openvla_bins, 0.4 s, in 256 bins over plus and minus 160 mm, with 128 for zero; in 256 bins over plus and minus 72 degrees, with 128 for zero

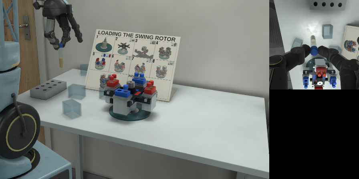R -295 -184 1168, -2 91 41, 40 -37 84, 13, tips 0 -19 176, 30 98 175, 0 17 177, -30 98 176. Base. Camera 514, 3 -93 -36

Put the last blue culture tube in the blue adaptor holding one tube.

182 136 101 128 132 129 1 128 128 128 128 128 128 128 128 128 128 128 128 128 128 128
